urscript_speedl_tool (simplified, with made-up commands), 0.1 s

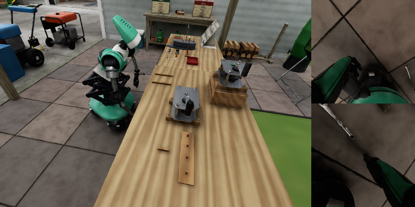R -241 1355 1220, -74 67 9, 64 73 -24, 28, tips 55 104 74, 27 141 100, 5 153 102, -17 145 97, -40 123 85. L -210 1176 1831, -16 47 -87, -9 -88 -47, 21, tips 17 -22 107, 17 -72 108, 6 -44 74, -10 -40 66, -22 -39 59. Base. Camera 1447, 3 62 78, 100 -5 0

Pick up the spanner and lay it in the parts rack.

right: speedl(in_tool([0.000, 0.000, 0.000, 0.00, 0.00, 0.00]), a=5)
right: rq_move(181)
right: set_thumb([0.000, 0.000, 0.000])
right: set_index([0.000, 0.000, 0.000])
right: set_middle([0.000, 0.000, 0.000])
right: set_ring([0.000, 0.000, 0.000])
right: set_little([0.000, 0.000, 0.000])
left: speedl(in_tool([0.000, 0.000, 0.000, 0.00, 0.00, 0.00]), a=5)
left: rq_move(200)
left: set_thumb([0.000, 0.000, 0.000])
left: set_index([0.000, 0.000, 0.000])
left: set_middle([0.000, 0.000, 0.000])
left: set_ring([0.000, 0.000, 0.000])
left: set_little([0.000, 0.000, 0.000])
set_base([0.070, 0.215, 0.00])
